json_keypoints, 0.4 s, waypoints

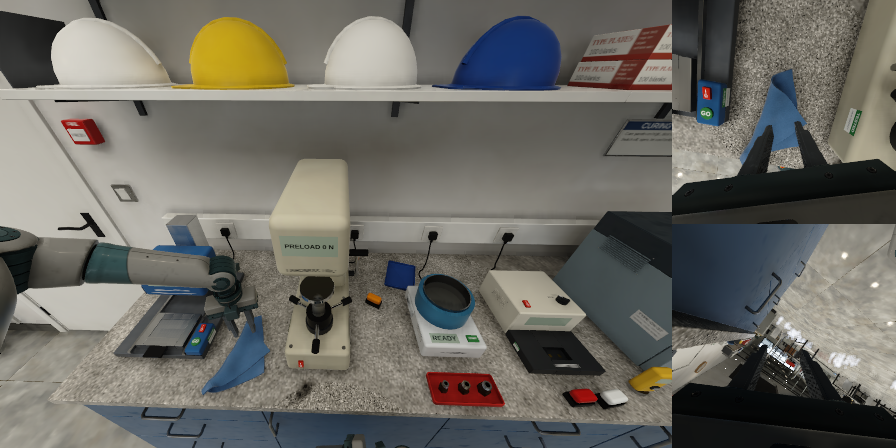R 257 88 800, 0 96 -27, -87 -13 -48, 60. L 532 305 980, 1 0 -100, 33 -94 0, 40. Camera 142 4 1657, 83 2 -56, 3 -100 0
{"right": {"points": [256.9, -27.3, 832.0, 291.9, 93.6, 818.9, 221.9, 82.9, 780.6]}, "left": {"points": [530.3, 304.7, 1099.9, 541.6, 276.7, 980.0, 522.0, 333.1, 979.9]}}

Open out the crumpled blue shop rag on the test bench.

{"right": {"points": [256.9, -27.4, 831.8, 291.9, 93.5, 818.6, 221.9, 82.8, 780.3]}, "left": {"points": [466.9, 292.9, 1107.9, 463.1, 262.7, 988.0, 473.2, 321.6, 987.8]}}
